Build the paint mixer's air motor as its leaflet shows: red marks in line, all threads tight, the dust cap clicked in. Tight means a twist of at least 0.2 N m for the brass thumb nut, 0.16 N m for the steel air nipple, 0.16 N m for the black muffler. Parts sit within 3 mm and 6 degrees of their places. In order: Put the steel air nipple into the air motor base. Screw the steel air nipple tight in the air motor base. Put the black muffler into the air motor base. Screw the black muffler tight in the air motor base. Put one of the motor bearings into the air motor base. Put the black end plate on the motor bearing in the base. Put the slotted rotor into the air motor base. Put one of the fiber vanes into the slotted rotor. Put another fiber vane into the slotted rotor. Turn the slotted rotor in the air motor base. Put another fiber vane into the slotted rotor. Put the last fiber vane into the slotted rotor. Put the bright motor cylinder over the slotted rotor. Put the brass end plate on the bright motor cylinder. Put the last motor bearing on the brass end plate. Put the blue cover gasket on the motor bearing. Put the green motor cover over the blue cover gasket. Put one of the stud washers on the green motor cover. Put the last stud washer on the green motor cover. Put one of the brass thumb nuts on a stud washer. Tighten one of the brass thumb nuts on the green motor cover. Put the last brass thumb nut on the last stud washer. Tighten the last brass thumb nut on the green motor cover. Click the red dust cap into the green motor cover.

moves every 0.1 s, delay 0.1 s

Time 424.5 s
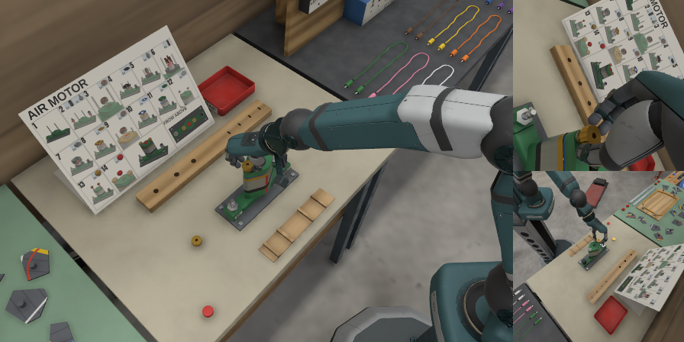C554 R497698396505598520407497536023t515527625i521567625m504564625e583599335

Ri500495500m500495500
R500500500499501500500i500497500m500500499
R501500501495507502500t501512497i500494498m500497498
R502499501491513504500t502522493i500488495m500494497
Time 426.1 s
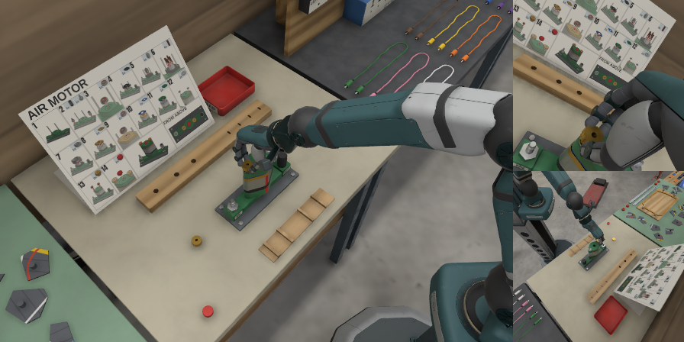C554 R497698396484598491437497578015t513530624i522560625m503560625e584599335

R503500502494513509500
R502500502493516512500t509533485
R502500501493515512500
R501499501496510508500t510532485i492480490
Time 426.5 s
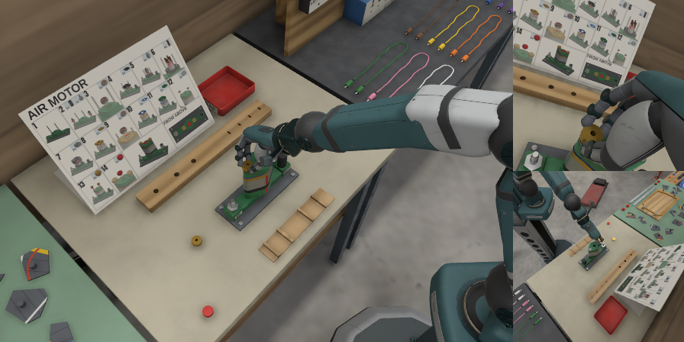C554 R498698396470594487452497588012t512531623i528558624m503560624e585598335

hold
Rt513532486i492479490m501486494
hold
Rt510525491i493481491m501489496
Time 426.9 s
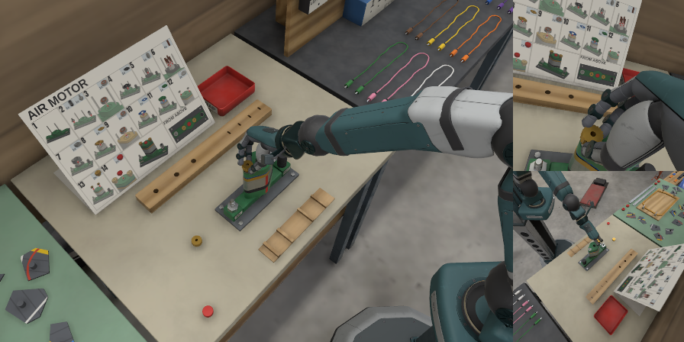C554 R497698396465592486457497590014t512531623i524560625m503560624e586598335

Rt502510498i502491497m501496499
R502501501t497501499i509498499m501502500
Rt497499499i507500499m501504500
Rt497497499i504503499m500506500
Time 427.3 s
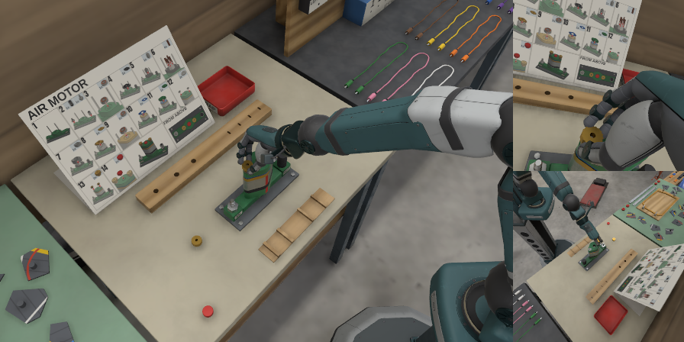C554 R498698396464592486457497590017t515529624i526560625m503561624e586598335

Rt499487500i502516500m500515501
Rt501486500i497517501m501514501
R500500500500500500500t502491501i496512501m501510501
Rt502498500i494504500m501503500
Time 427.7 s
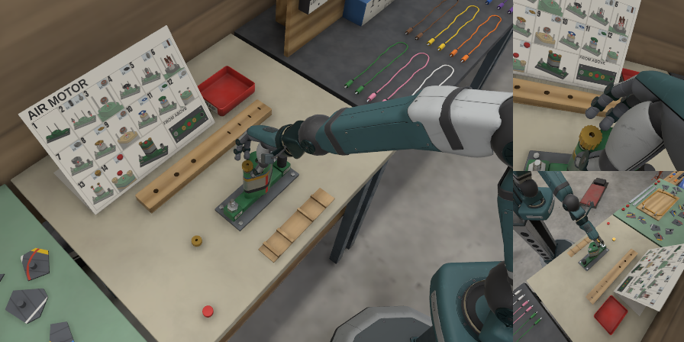C554 R498698396464592486458497591043t513517624i527575625m503575625e586598335

Ri496500500
R500498499
R497489497500498499500
R492481494501495497500i499500500
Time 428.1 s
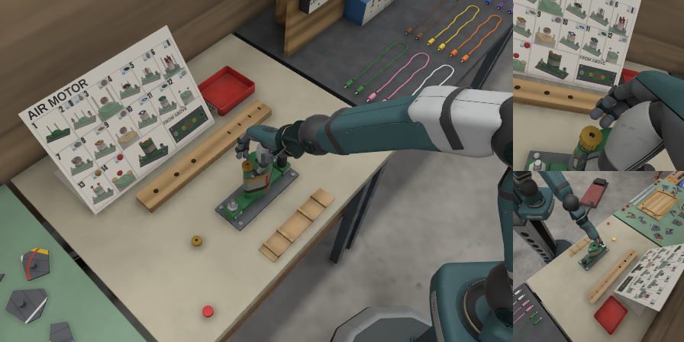C554 R498698396465592486457497590044t515517624i522576625m504576625e586598335

R482487484503488494500
R472501474505482492500
R469517470506480491500
R470527469507480492500
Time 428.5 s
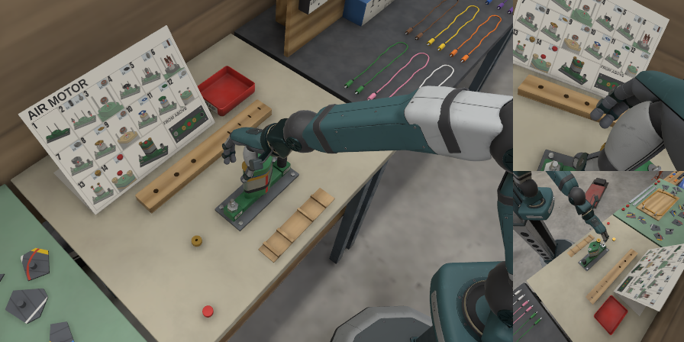C554 R490695389476596486441497581044t515517624i521576625m504576625e585598333

R471533470507480493500
R470534471507481493500
R469536471507481494500
R469537471507481495500
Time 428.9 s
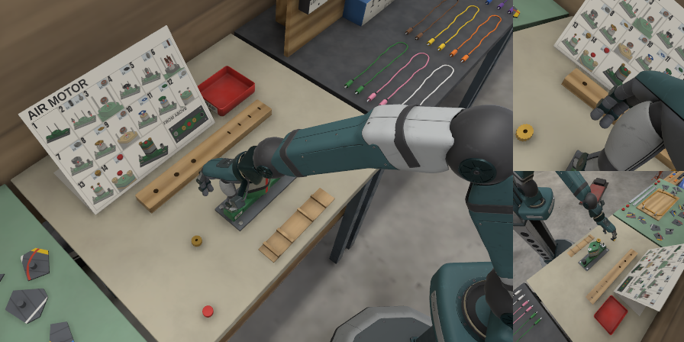C554 R479708378490599490421498561044t515517624i521576625m504576625e573604335

R472534473507483496500
R476530477506485497500
R483523483505489499500
R489519488503493500500
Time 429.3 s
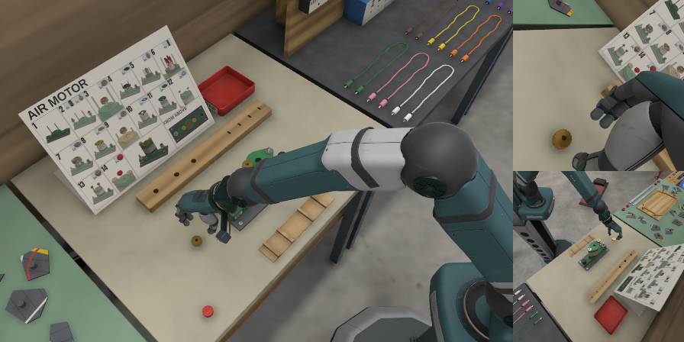C554 R468722368498600498409499541044t515517624i521576625m504576625e561612335

R494517493502496500500
R498516497
R500511499
hold
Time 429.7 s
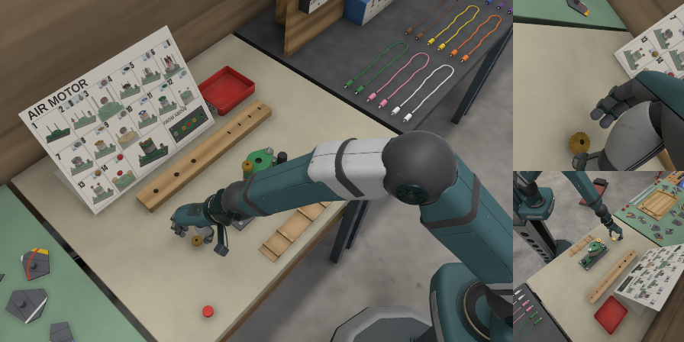C554 R466729366498600501407498536044t515517624i521576625m504576625e556617335

hold
hold
R500506500
R500511499
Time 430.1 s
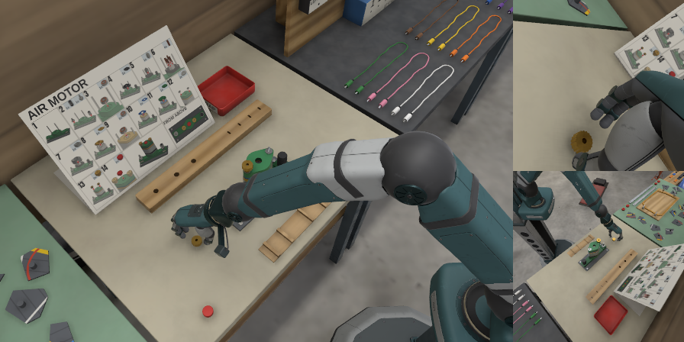C554 R466729366498600501407498536044t515517624i521576625m504576625e556617335

R500513499
R500511500
R500507501
hold
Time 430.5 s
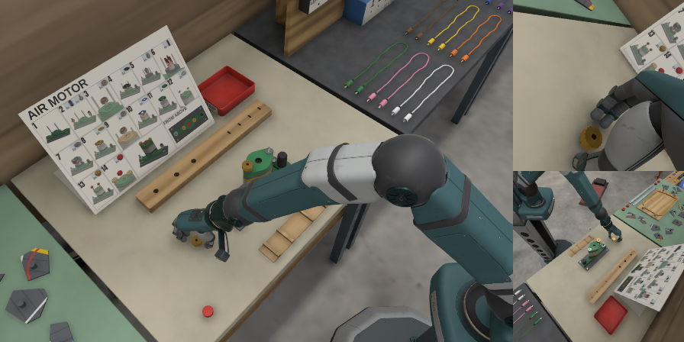C554 R466734366498600501407498536044t515517624i521576625m504576625e554619336

hold
Rt500504501i500495500m500495500
hold
Rt500504500m500495500
Rt500505500i500495500m500495500
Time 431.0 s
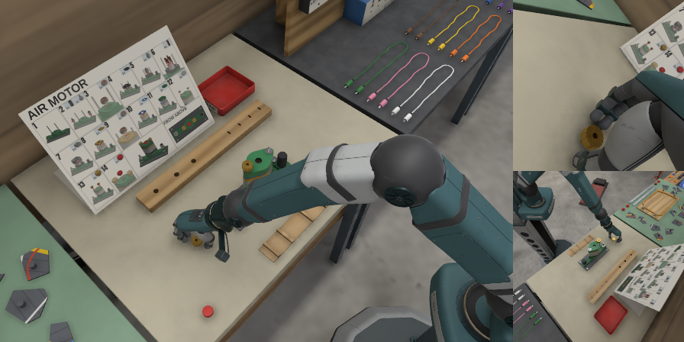C554 R466734366498600501407498536037t515520625i521572625m504572625e553620336

Rt500505500m500495500
Ri500496500m500495500
Rt500504500i500495500m500495500
Rt500505500m500495500
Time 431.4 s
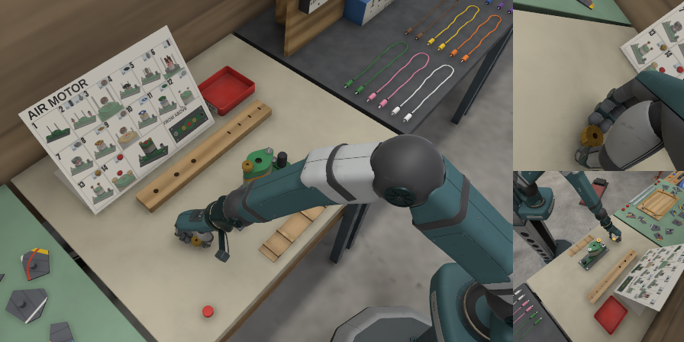C554 R466734366498600501407498536028t515525625i521568625m504567625e553620336

Rt500505500i500495500m500495500
Rt500505500i500495500m500495500
R500499500t500500499i500495500m500499500
R501494501t500505499i500498499m500499499
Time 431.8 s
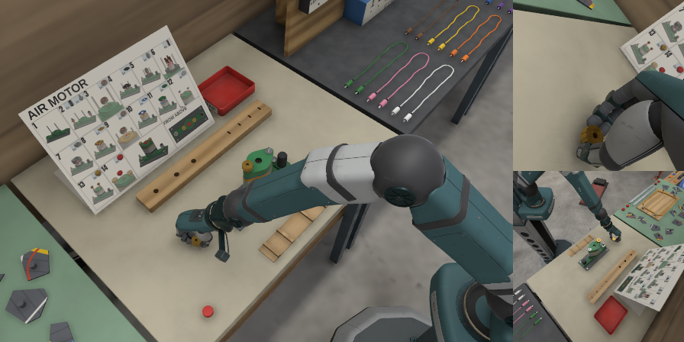C554 R466734366498600501407498536020t515528625i521563626m504562626e554620336

R501488501t501511497i500496498m500497498
R500490501t502516496i499494497m500496498
R500495500t501512497i499494498
hold
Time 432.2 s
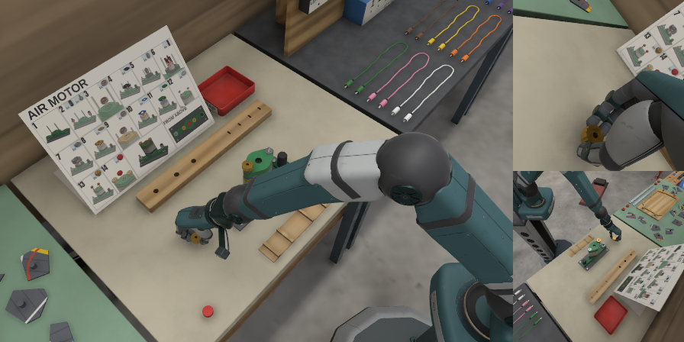C554 R467731366498600501407497536018t515529624i521563625m504562625e555618336

hold
R507490506500502500500
R514479512500503500500
R521467518500505500500
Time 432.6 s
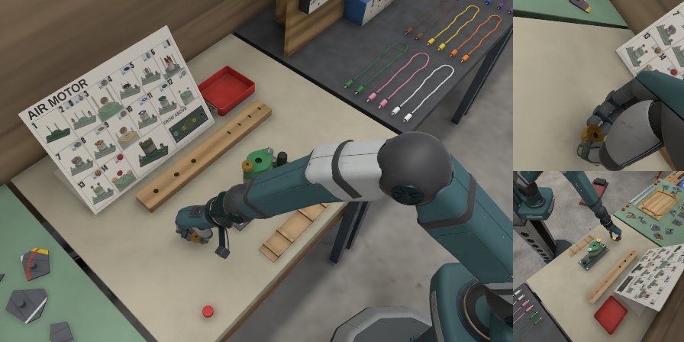C554 R467730367498600501407498537018t515530624i521563625m504562625e556617336

R525461523500506500500t500511497i500493498m501495498
R526459525500507500500t500512497i500492498
R526459526500507500500t500514496i500491498
R526458525500507499500t501515495i499491497m500494498
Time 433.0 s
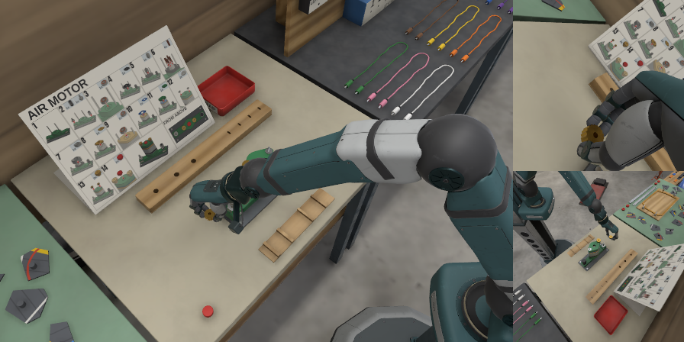C554 R477715375497600501410497544018t515530624i521563625m504562625e567608335

R527458525500507499500i499491497
R526459526500507500500
R527463528500507500500t501515496
R531473533500509499500
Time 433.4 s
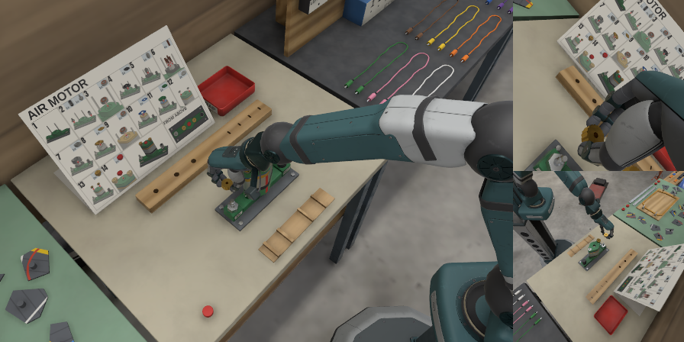C554 R488696386497600501416497554017t515530624i521562625m504562625e582599333

R536484538500510499500
R538492540500511500500
R536495538500510500500
R528498529500507500500
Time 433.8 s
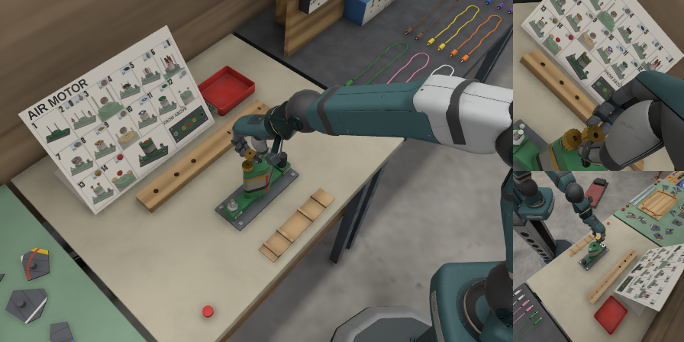C554 R501690399497600501423497564017t515530624i521562625m504562625e587597334

R519501520500505499500
R511505512500503500500
R507509507
R504511504
